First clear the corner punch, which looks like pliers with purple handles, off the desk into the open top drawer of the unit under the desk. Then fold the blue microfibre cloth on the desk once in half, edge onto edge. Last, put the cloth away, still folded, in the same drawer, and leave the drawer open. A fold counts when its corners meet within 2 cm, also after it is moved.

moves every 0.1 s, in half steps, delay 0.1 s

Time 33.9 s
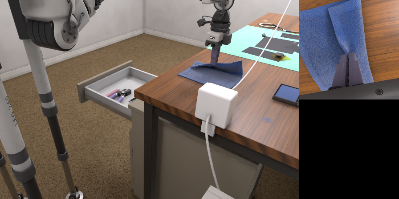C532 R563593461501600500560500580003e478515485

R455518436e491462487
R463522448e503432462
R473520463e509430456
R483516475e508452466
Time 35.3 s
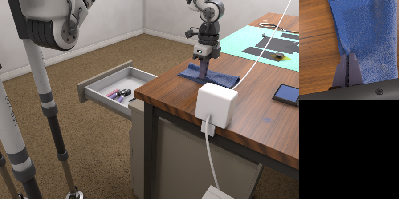C532 R551599445500600500560500580010e476500478

hold
hold
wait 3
R499488498
R498472497500502500500e489498505
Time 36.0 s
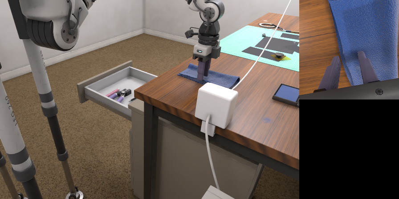C532 R551599445500600500560500580033e476500478

R494458499500510500500e478504515
R491456504500520500500e475516524
R488470508500530500500e475534534
R488486511500536500500e480554542
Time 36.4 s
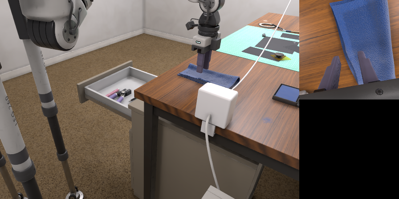C532 R549590445500600500568500574033e473501480

R487496513500540500500e483570546
R487496513500542500500e484566540
R487496513501542502500e485546527
R489496512500540500500e486522515
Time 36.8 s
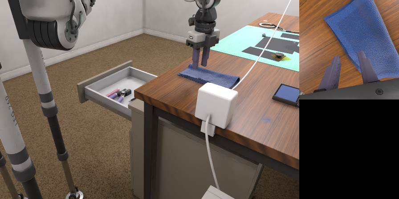C532 R547589447500600500586500551033e468513489

R488496511500540500500e483520514
R487496513500540500500e485540520
R487496513500540500500e486542519
R487498513500540500500e486524512
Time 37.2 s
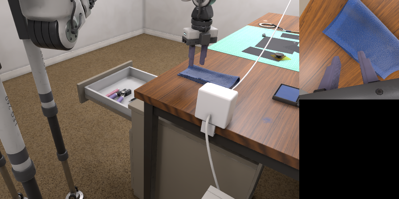C532 R544588450500600499597500525033e465519493

R487496513501540502500
R487496513501540502500
R487496513500540500500
R487496513500540500500
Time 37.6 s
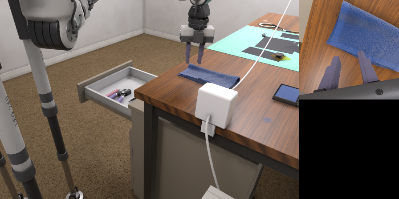C532 R542587453500600500600500496033e462523495

R487496513500540500500
R489496512500542500500e484504506
R489494512500542500500e482500505
R487494513500540500500
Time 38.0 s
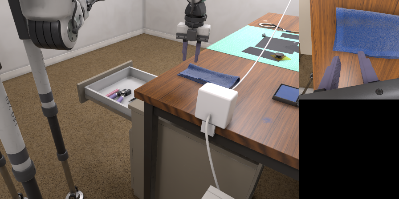C532 R539586456500600500594500467033e459525497

R488496511500536500500
R490498509500534500500
R491498508500526500500
R494498506500516500500
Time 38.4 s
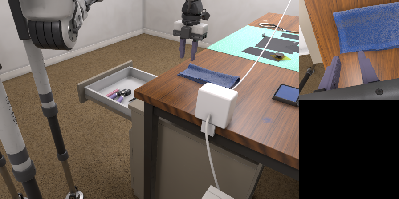C532 R537586458500600500583500444033e456527498

hold
hold
hold
R504512502
R509526506
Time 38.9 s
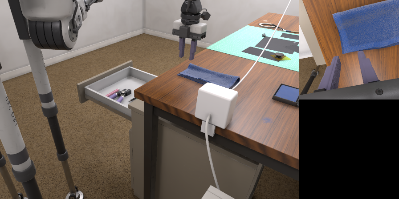C532 R536585459500600500580500440033e455527498

R515546512
R518558517e516526502
R516560516e513524501
R509550510
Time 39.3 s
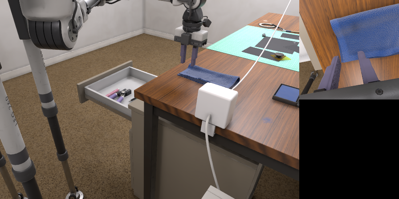C532 R539594461500600500580500440033e457532498

R505538504
R503528501
R500516500
hold
